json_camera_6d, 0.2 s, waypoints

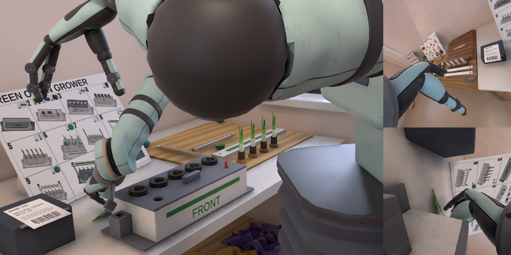R -182 170 995, 30 64 71, -90 -7 43, 13, tips 12 21 105, 13 57 105, 5 37 63. L -143 -47 565, 5 97 25, 100 -5 2, 81, tips 13 10 103, 18 -89 104, 3 -90 105. Base. Camera 421, -5 -97 -25
{"right": {"position": [-0.182, 0.170, 0.995], "rotation": [-0.324, 0.769, -0.551, -0.899, -0.067, 0.434], "gripper": 0.013, "thumb": [0.012, 0.021, 0.105], "index": [0.013, 0.057, 0.105], "middle": [0.005, 0.037, 0.063]}, "left": {"position": [-0.143, -0.047, 0.565], "rotation": [-0.029, -0.245, 0.969, 0.998, -0.053, 0.017], "gripper": 0.081, "thumb": [0.013, 0.010, 0.103], "index": [0.018, -0.089, 0.104], "middle": [0.003, -0.090, 0.105]}, "base": [0.000, 0.000, 0.000]}

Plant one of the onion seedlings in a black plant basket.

{"right": {"position": [-0.181, 0.177, 0.996], "rotation": [-0.323, 0.768, -0.553, -0.899, -0.066, 0.433], "gripper": 0.013, "thumb": [0.012, 0.021, 0.105], "index": [0.013, 0.057, 0.105], "middle": [0.005, 0.037, 0.063]}, "left": {"position": [-0.142, -0.047, 0.565], "rotation": [-0.029, -0.245, 0.969, 0.998, -0.052, 0.017], "gripper": 0.081, "thumb": [0.013, 0.010, 0.103], "index": [0.018, -0.089, 0.104], "middle": [0.003, -0.090, 0.105]}, "base": [0.000, 0.000, 0.000]}
